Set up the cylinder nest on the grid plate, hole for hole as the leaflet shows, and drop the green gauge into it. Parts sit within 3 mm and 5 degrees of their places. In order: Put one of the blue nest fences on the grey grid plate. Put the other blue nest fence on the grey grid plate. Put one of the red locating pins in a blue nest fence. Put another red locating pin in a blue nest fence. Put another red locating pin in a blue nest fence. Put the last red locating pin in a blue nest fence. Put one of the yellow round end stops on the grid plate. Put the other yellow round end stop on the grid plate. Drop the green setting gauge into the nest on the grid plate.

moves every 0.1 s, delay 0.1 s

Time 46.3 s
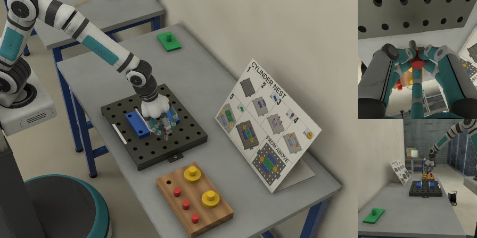C546 R485803541532595492587468462019t500482646i516495646m510514646r489514646l483495646e382689563

R495499556500489501500
R495498555501489501500
R495500555501489501500
R495503555501489501500
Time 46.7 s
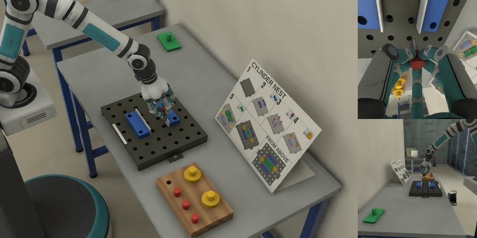C546 R483803565531595498592469476019t500482646i516495646m510514646r489514646l483495646e379688570

R495507554501489501500
R495510552501490501500
R496511545501491501500
R496511534501493501500i480505488m489484489l520508487
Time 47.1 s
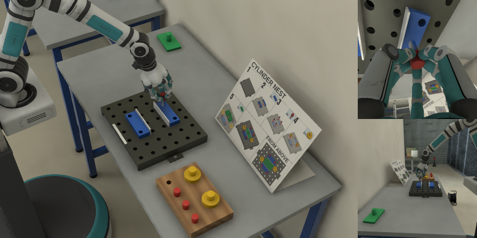C546 R481807589530596502595471491019t500482646i516495646m510514646r489514646l483494646e379688576

R497507520501496500500
R499502507
hold
hold
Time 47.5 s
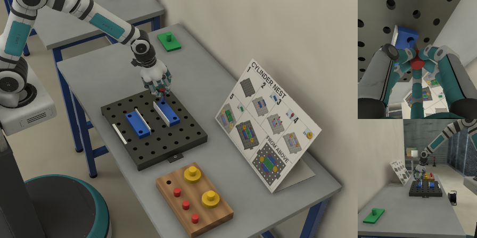C546 R480810596529596504596471495019t500482646i516495646m510514646r489514646l483495646e381689579

hold
hold
R499499498
hold
hold
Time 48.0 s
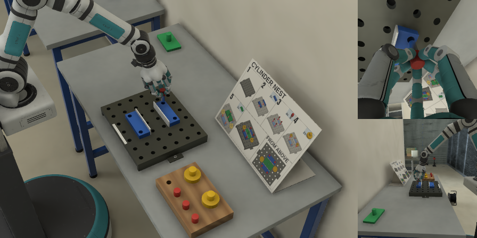C546 R480810596529596505596471495019t500482646i516495646m510514646r489514646l483495646e381689579

hold
R500503500
R500507500499500501500
R499508500
R499507499
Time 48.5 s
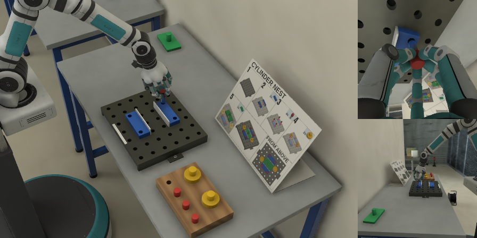C546 R480812596528596504596472495019t500482646i516495646m510514646r489514646l483495646e383690579

R499508499
R499511499
R499511499
R499508499
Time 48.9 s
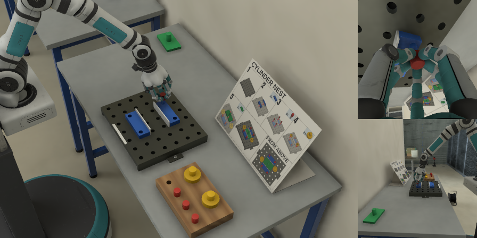C546 R480816596528596504596472495019t500482646i516495646m510514646r489514646l483495646e385691580

R499508499
R499510499
R499509499
R500506500
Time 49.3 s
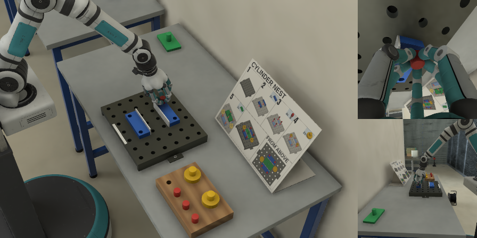C546 R480821596528596504596472495019t500482646i516495646m510514646r489514646l483495646e387692580

hold
hold
R499500499
hold
